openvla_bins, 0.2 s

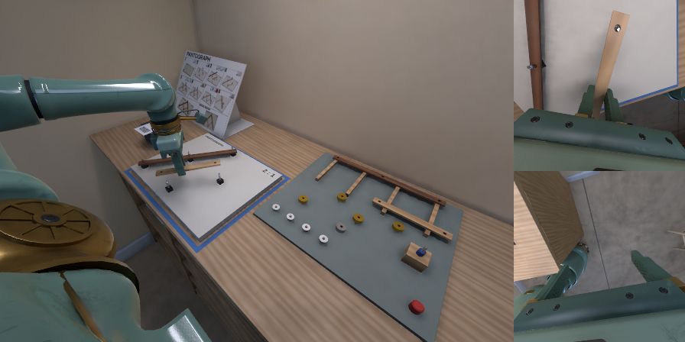R 536 292 -21, 0 77 63, 73 43 -53, 110. L -214 -7 600, 4 78 62, 22 60 -77, 19. Base. Camera 1310, 0 -77 -63

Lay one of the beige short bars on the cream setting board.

128 128 128 128 128 128 255 132 139 133 125 132 123 0 128 128 128
